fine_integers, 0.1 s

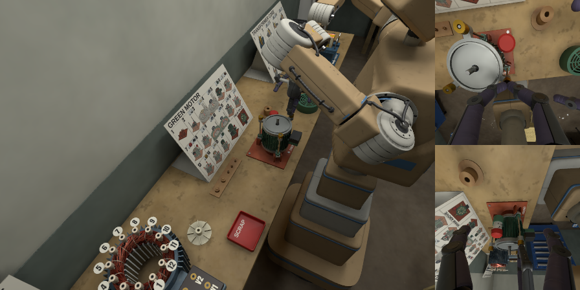R 312 -117 181, 5 54 -84, -100 9 0, 126, tips 0 -75 146, 0 74 147. L 279 -12 185, 0 0 -100, -9 -100 0, 0, tips 0 7 146, 0 -8 147. Base. Camera 124 745 862, 38 -54 -76, -87 -48 -9
31189,-11705,18099,-17978,19721,5364,12610,0,-7481,14577,0,7413,14672,27895,-1180,18455,-31382,1370,-5,0,0,690,14649,0,-819,14687,0,0,0

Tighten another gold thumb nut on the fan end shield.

31189,-11687,18087,-17980,19722,5358,12553,0,-7473,14580,0,7355,14684,27909,-1109,18043,-31380,1371,-5,0,0,290,14450,0,-219,14487,-3,-5,-2
